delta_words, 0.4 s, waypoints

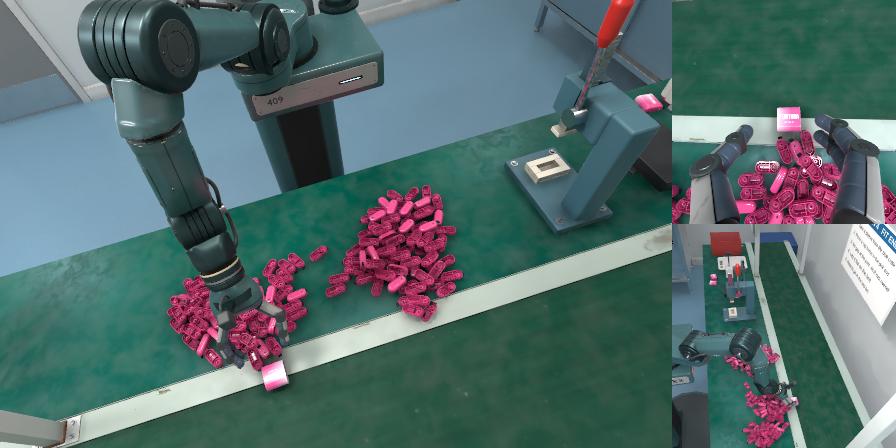R -193 601 187, 25 79 -56, -94 6 -34, 62, tips 0 -39 123, 10 37 123, -10 37 123. Camera 1441, -10 82 57, 99 12 0

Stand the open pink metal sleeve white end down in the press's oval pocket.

R right 5 down 18 near 11 tipaway 3 cw 5 tipleft 4 open 1t500500500i500501500m500501500
